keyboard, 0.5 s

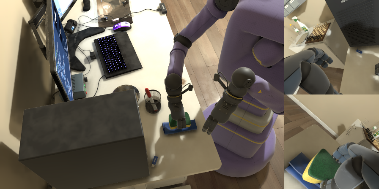R 102 1025 559, 0 100 1, 11 1 -99, 37, tips 16 16 106, 26 68 107, 7 68 107. L 207 828 452, -1 99 13, 57 -10 81, 83, tips 17 11 104, 26 -92 107, 7 -92 107. Camera 1095, -6 82 57, 100 7 0

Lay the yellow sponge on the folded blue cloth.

R> f14 w1 k1 x16
